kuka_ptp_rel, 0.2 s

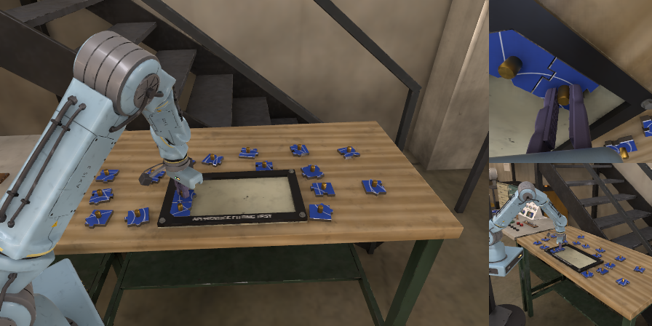R joints 7 40 40 112 -50 48 34, 497 176 31, 0 1 -100, -15 99 1, 13. Torso joints 522. Base. Camera 178 -485 594, 54 63 -56, 75 -66 -3

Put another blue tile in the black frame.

PTP_REL {A1 -0.14, A2 -0.07, A3 -0.19, A4 -0.01, A5 -0.15, A6 -0.04, A7 0.16}
GRIP(0.0)
